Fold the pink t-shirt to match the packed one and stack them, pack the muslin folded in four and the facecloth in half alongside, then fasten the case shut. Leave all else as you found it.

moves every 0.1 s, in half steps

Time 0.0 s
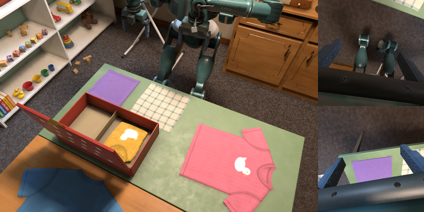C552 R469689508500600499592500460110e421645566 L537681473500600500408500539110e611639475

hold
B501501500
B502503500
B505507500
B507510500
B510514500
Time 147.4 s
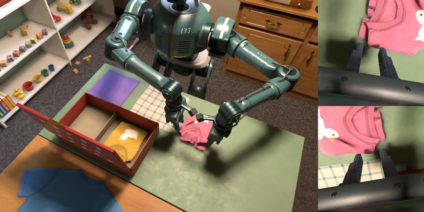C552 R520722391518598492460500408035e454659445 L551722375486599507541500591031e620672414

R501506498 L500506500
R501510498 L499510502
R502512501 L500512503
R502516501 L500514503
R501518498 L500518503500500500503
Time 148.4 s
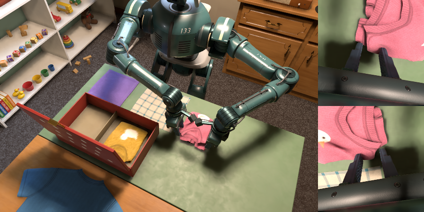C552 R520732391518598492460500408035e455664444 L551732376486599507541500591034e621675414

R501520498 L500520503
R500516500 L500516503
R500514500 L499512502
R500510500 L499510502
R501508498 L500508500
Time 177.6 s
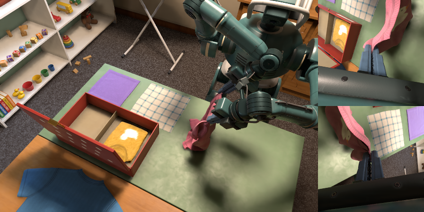C552 R557679399444583507427447544004e533611441 L544678368456583533581553474003e634666364

R538538484498498493500 L538540482497502495500
R539540483 L538540482497502495500
R539542483497498495500 L539540483498502493500e534516489
R539542483496498492500 L541544481498502493500e534516489
R539544483496498492500 L539544480496500492500e533514491
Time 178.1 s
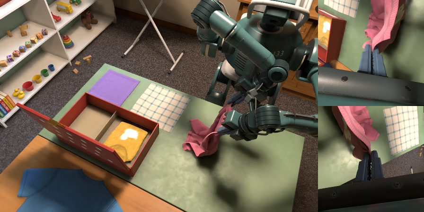C552 R568690395449586504424452544004e539615433 L554690363461586532583548471003e643672361

R541546481496498492500e514510483 L539546480496500492500e531518494
R539546483496498492500e526518474 L539544483496502492500
R541544484496500492500 L539544483496502492500
R538544484496500492500 L537544483498502490500
R537544483496498492500 L538544482498502490500
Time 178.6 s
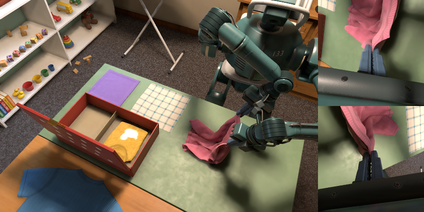C552 R579702390455589501420459544004e546620425 L565702358468590530586541469003e651677360

R535544485496498492500 L537544483496502492500
R537542486496498492500 L535542485496502492500
R535538485496498492500 L535540485496502492500
R534538486496498492500 L532538485496502492500
R532536485496498492500 L532536485497500495500
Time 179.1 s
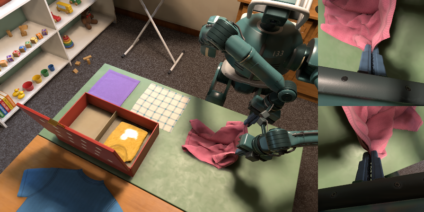C552 R588713386462592497417467544004e552626419 L574713354475593527588533467003e657681359

R531534487496498492500 L531534487497500495500
R530532485496498492500 L530532485496502492500
R528530487496498492500 L528530487496502492500
R527528488e508528483 L527528488496500492500
R526526490497500495500e501536480 L527526488498500493500
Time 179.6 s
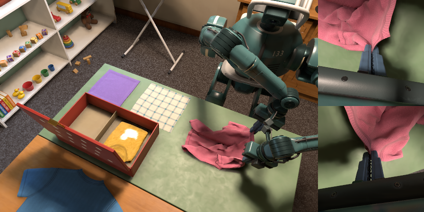C552 R596722382468594494414473543004e555633415 L582721350481595524590527465003e663684360

R523524490496500492500e500530484 L523524490498502493500e513498503
R522522489496498492500e504520488 L522524489498502493500
R520520491497498495500e506520489 L520520491497502495500
R519520492498498496500e504524488 L519520492498500496500
R517516491498498496500e502526488 L516516493498500496500
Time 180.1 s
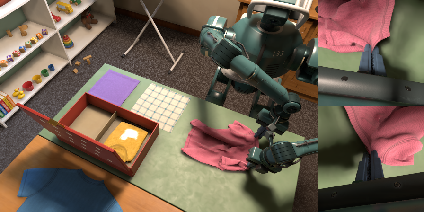C552 R602728380473596492412479543004e556640411 L588728348486596523591521464003e666685360

R516516493498500496500e499526489 L516514493498500496500
R515514494498500496500e498524490 L515514494498502496500
R515514494498500496500e498524490 L513514493498502496500
R512512494498498496500e499522492 L512512494498500496500
R511512496e498520493 L512512494498500496500
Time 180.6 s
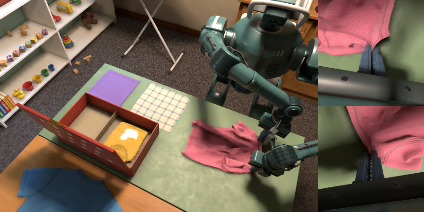C552 R606731378476597490411483543004e556646409 L592731346490597521591518463003e668685360

R511510496498500496500 L511512496
R509510495 L511510496500500497500
R505506497 L507506498
hold
hold
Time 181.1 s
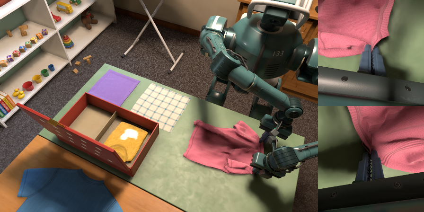C552 R608733377478597489411485543004e556649408 L594733345492597521591516463003e669686360

hold
hold
R501500498498500499504 L501500498498500499510
R504500498498498496508 L504500498498502496509
R505500497498498496500 L505500497498502496500
R505500497498500496506 L505500497498500496505
